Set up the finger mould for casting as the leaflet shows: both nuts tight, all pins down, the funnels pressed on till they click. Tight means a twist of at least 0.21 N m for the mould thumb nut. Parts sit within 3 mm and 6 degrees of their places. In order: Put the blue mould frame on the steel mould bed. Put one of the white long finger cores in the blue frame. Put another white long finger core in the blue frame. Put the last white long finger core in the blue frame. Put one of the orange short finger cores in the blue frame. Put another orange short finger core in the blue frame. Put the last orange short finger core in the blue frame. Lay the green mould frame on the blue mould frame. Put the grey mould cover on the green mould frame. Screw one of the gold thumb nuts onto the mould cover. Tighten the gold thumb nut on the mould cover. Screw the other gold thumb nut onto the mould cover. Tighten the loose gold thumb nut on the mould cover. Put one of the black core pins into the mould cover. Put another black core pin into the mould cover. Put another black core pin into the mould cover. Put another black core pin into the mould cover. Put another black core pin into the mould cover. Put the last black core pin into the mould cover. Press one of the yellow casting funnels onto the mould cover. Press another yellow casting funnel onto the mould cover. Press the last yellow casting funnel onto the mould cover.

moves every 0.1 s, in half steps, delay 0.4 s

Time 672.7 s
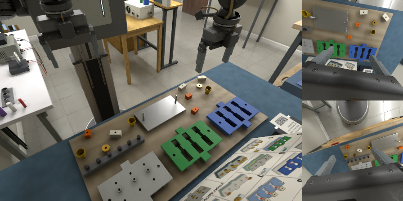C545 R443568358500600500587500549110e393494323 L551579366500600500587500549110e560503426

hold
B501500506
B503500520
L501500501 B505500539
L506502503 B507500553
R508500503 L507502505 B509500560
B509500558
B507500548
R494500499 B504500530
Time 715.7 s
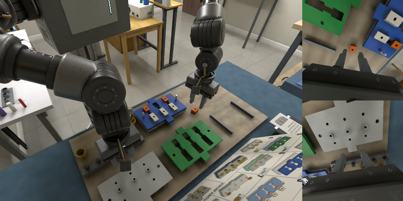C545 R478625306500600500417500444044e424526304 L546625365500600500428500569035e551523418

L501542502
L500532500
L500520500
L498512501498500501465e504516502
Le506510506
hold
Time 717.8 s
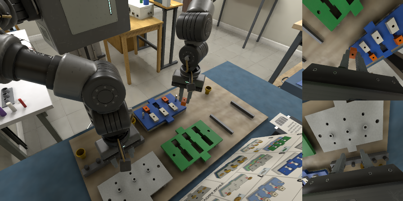C545 R477625306500600500417500444044e424526304 L531620367500600500404500526019e552524418

L434518510500438500500
L461520505500464500500
L483518503500484500500
L498512501
L501508502
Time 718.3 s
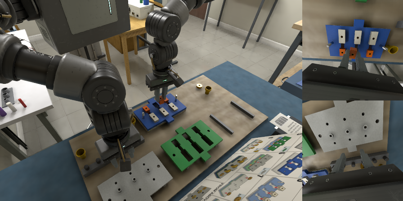C545 R477625306500600500417500444044e424526304 L508622370500600500412500453019e546526411

hold
hold
hold
L500502500500498500500
L503504501
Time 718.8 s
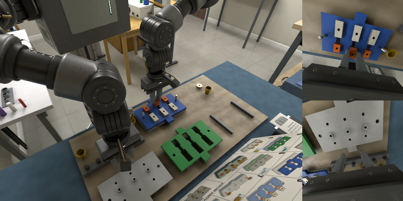C545 R478625306500600500417500444044e424526304 L504625370500600500417500444019e544530409

L501506502
L501506502
L500508500
L500508500
L500508500
L500510500
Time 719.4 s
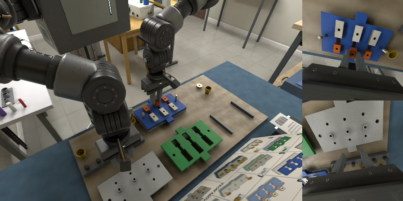C545 R478625306500600500417500444044e424526304 L505626370500600500418500443019e544531409

L500512500
L500512500
L500508500
hold
hold
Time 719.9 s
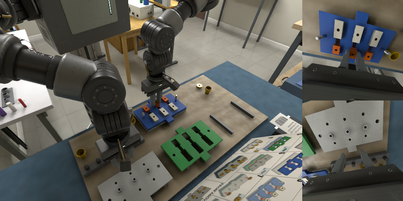C545 R478625306500600500417500444044e424526304 L505628370500600500418500443019e544533409

L498500501500500500514
L498500501500500500509
hold
hold
hold
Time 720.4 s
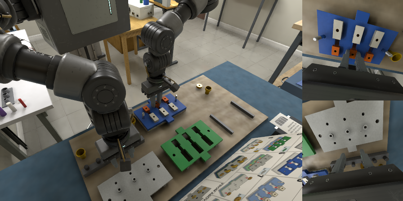C545 R478625306500600500417500444044e424526304 L505630370500600500418500443019e544534408

L501490502
L502478499
L511468484
L525466464500500500516
L543472436
L559480415
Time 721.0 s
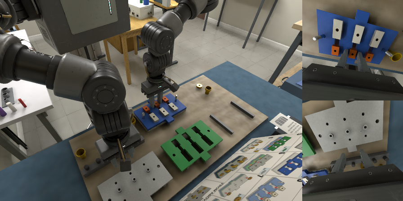C545 R478625306500600500417500444044e424526304 L504629371500600500418500443028e544534408

L567488403
L569494397
L560502410
L549506426
L534510451
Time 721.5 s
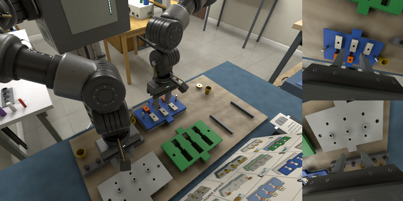C545 R478625306500600500417500444044e424526304 L512623360500600500418500443044e541529407

L519514474
L506514491
L503510498
hold
L500502500
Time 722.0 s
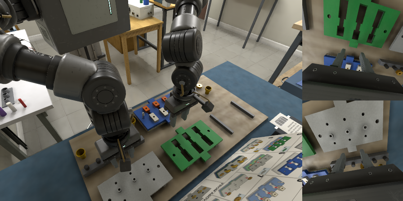C545 R477625306500600500417500444044e424526304 L525623340500600500418500443044e529532398

hold
hold
hold
L498516501
L498534501
L498540501
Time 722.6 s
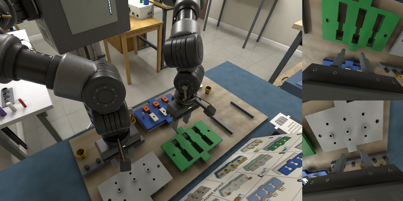C545 R478625306500600500417500444044e424526304 L526625339500600500418500443044e528534397

L500530500
L500518500
L500510500
L500504500
hold
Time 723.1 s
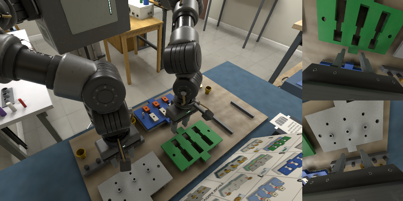C545 R478625306500600500417500444044e424526304 L526630339500600500418500443044e527537396

hold
L500500500500500500460
L500500500500500500460
L500500500500500500460
hold
L500500500500500500470
hold
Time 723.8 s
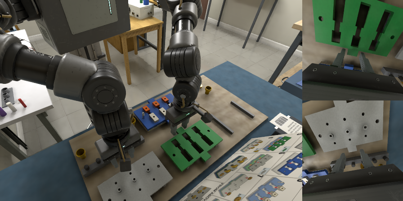C545 R478625306500600500417500444044e424526304 L526633339500600500418500443044e527539396

L501494502
L501484502
L497472507
L488460514
L476452533
L461450559e553448538
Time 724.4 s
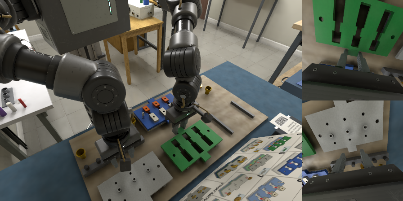C545 R478625306500600500417500444044e424526304 L526632339500600500418500443029e527539396

L449456578
L441464587
L438472591
L437478592e527466528
L438484591e515462521
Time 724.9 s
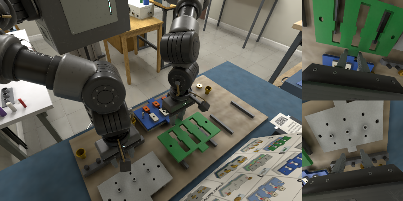C545 R478625306500600500417500444044e424526304 L522624345500600500418500443029e534531401

L439490588e508472514
L449498578
L460504557501502502500
L477510535
L489512516
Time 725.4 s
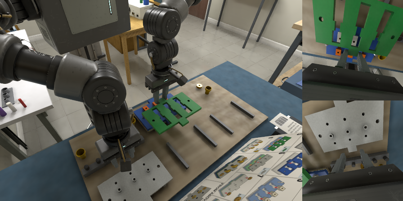C545 R478625306500600500417500444044e424526304 L507617366500600499418500443029e543523409

L496510505
L498508501
hold
hold
hold
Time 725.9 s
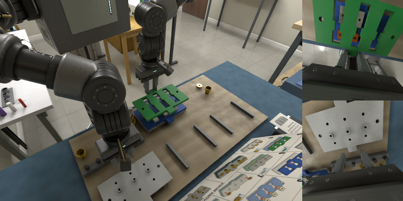C545 R478625306500600500417500444044e424526304 L499618378500600500417500444029e544523410

hold
L500502500499500498500
L500504500498500497500
L500506500
L500506500
L500508500
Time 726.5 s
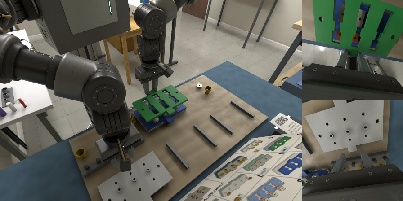C545 R478625306500600500417500444044e424526304 L499619378500600500417500444029e544524410

L500508500
L499508498502500499500
L499508498506500499500
L499510498508500498500
L500512500
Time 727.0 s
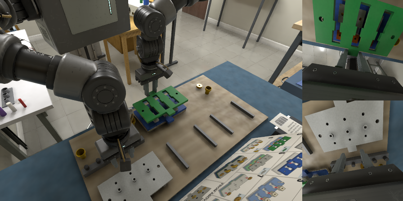C545 R478625306500600500417500444044e424526304 L499621378501600500417501444029e543525409

L500512500
L500510500499500503500
L500510500497500502500
L499510503492500502500
L499510503491500501500
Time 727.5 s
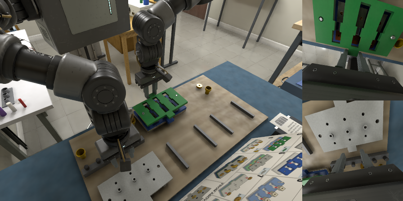C545 R478625306500600500417500444044e424526304 L499624378502600504418504444029e541527407

L501510502493500500500
L500510500
L500510500
L499510498
L500512500
